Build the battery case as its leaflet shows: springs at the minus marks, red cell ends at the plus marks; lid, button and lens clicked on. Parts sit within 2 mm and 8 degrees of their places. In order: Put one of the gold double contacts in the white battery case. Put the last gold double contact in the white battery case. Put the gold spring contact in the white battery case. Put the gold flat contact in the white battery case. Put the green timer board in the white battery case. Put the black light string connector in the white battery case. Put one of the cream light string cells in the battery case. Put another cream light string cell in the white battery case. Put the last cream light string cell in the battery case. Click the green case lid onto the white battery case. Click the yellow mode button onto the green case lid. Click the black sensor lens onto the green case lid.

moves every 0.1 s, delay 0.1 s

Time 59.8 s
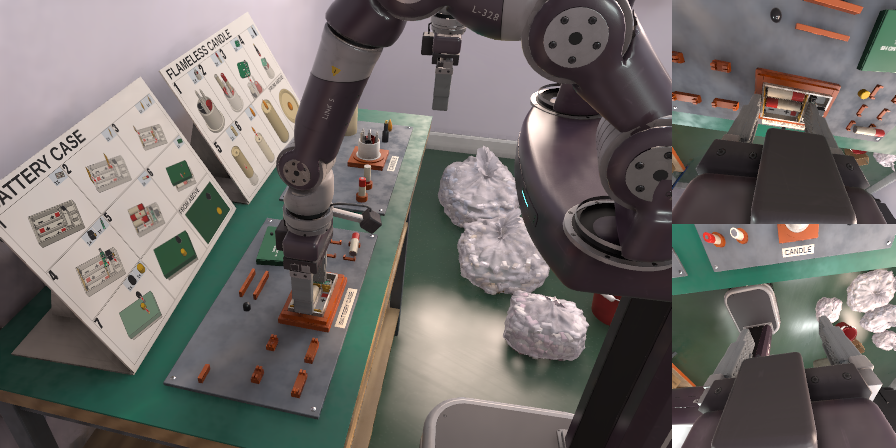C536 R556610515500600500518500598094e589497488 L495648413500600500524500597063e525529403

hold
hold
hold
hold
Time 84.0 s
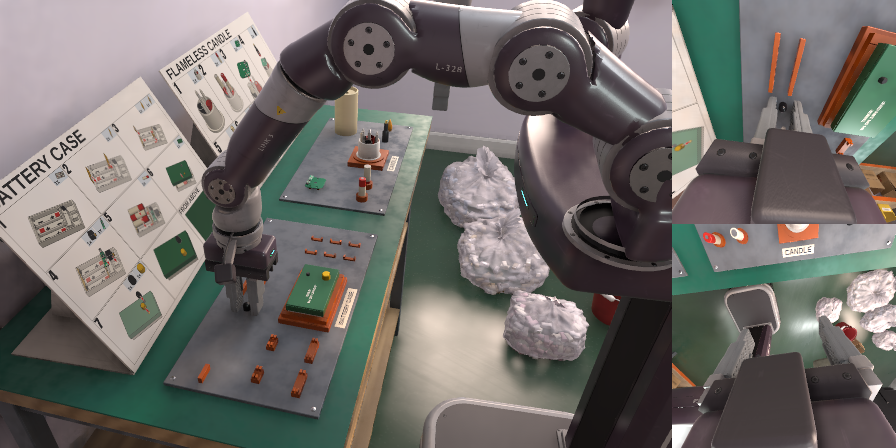C536 R556610515500600500518500598094e589497488 L470654412500600500597500476022e516545401

L501499499500500500478
hold
hold
hold
L500496500
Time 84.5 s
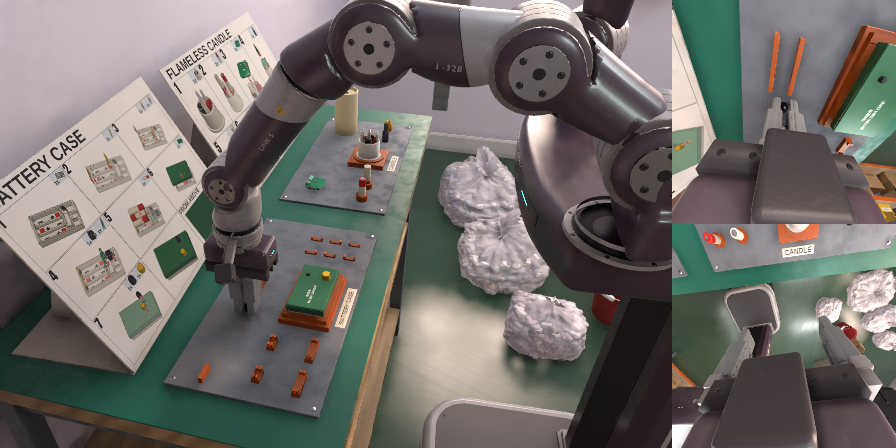C536 R556610515500600500518500598094e589497488 L470654412500600500597500476011e516545401

L501490500
L502481500
L504473500
L512471504
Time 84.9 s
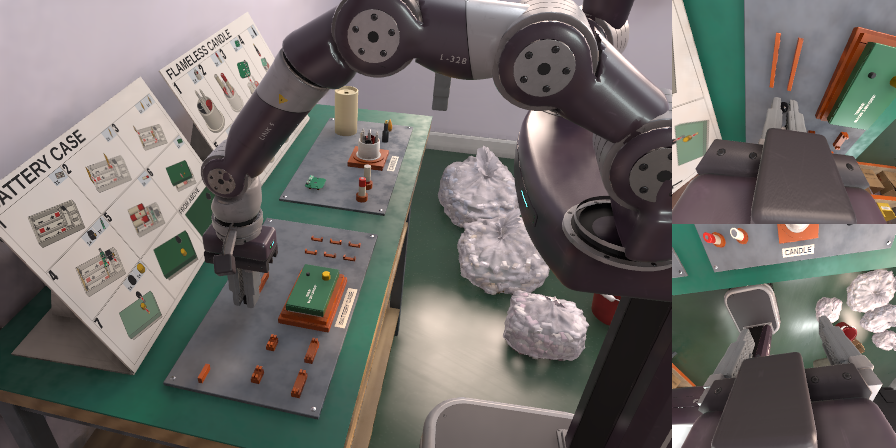C536 R556610515500600500518500598094e589497488 L471649412499600500597501476011e517542401

L525475511
L534482517
L538491518
L536498517
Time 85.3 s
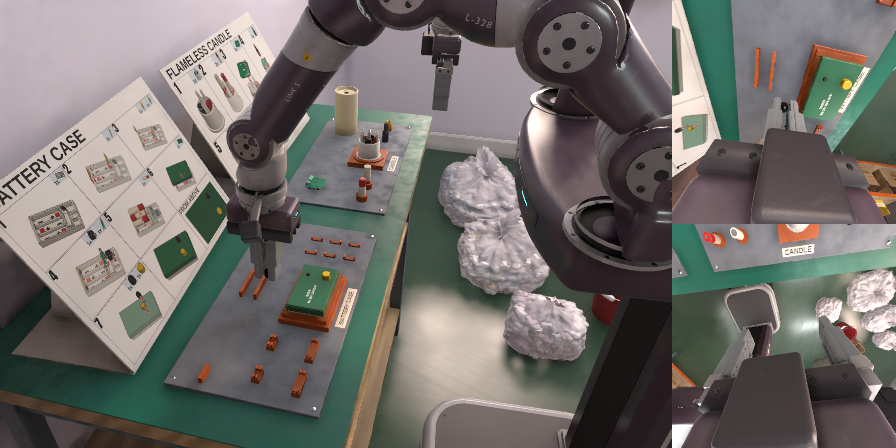C536 R556610515500600500518500598094e589497488 L481640418499600500597501476011e523531403

L532501515
L525504511
L516507506
L509508503
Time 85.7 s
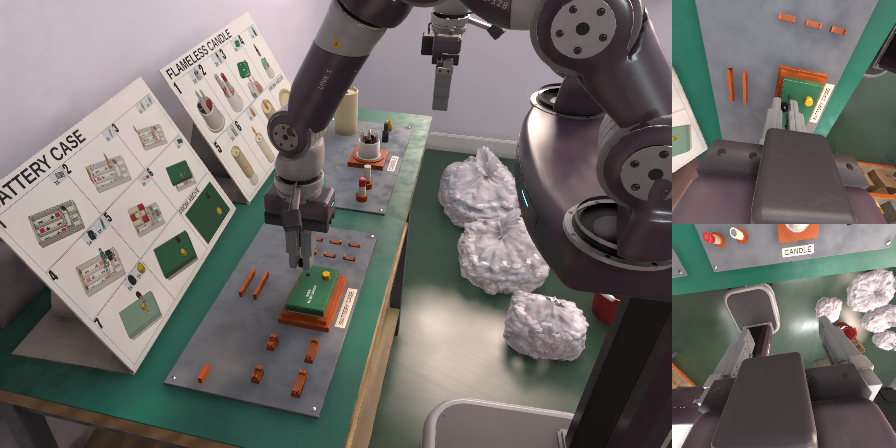C536 R556610515500600500518500598094e589497488 L492641423500600500597500476011e529527407

L503508501
L501505500
hold
hold
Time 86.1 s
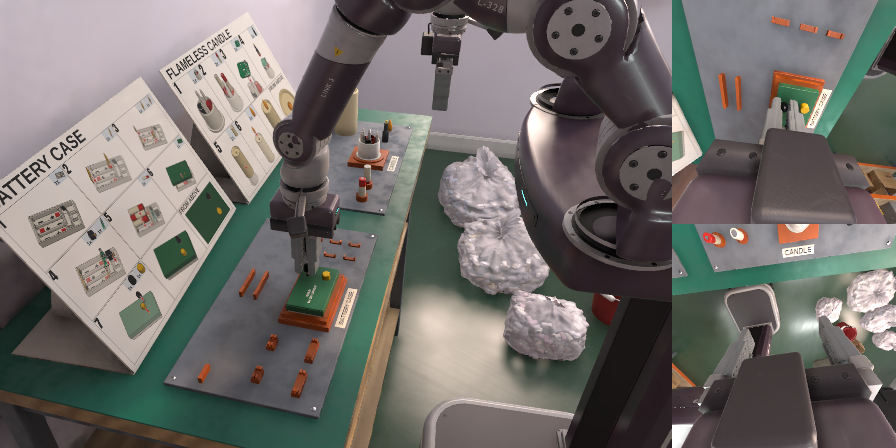C536 R556610515500600500518500598094e589497488 L493644424500600500597500476011e529529408

hold
L501500499
L501500498
L501501498
L501503499
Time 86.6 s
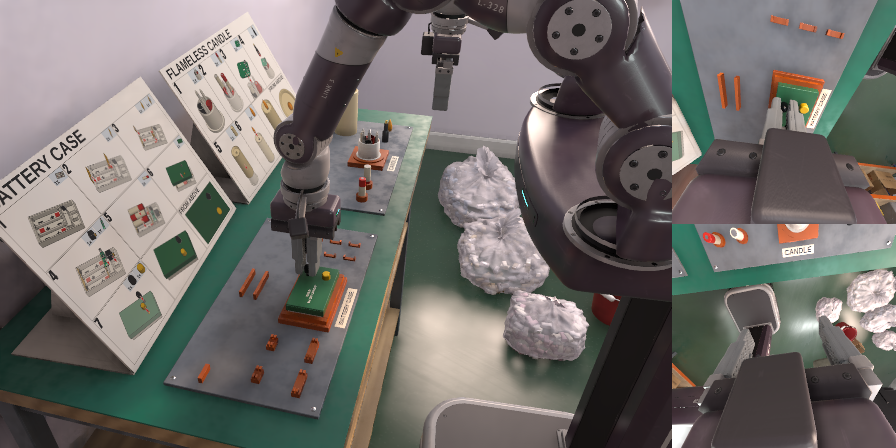C536 R556610515500600500518500598094e589497488 L494645424500600500597500476011e529529408

L501505499
L501505499
L501503499
L501502499
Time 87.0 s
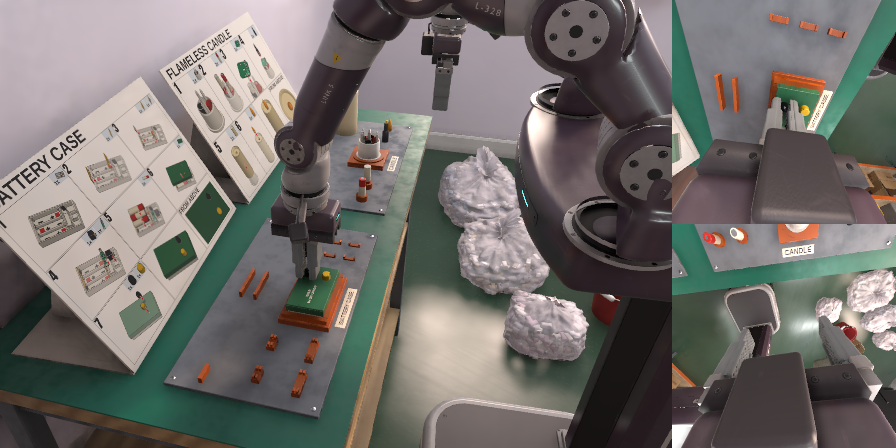C536 R556610515500600500518500598094e589497488 L494646423500600500597500476011e528530409

hold
hold
L501501499500500500514
L501499499500500500507
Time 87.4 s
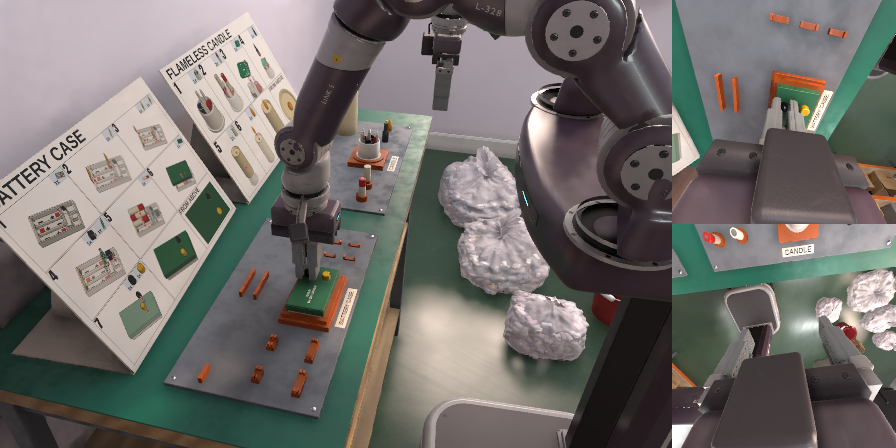C536 R556610515500600500518500598094e589497488 L494646423500600500597500476011e528530409

L501493499
L501484499500500500540
L502473499500500500540
L504465499500500500540
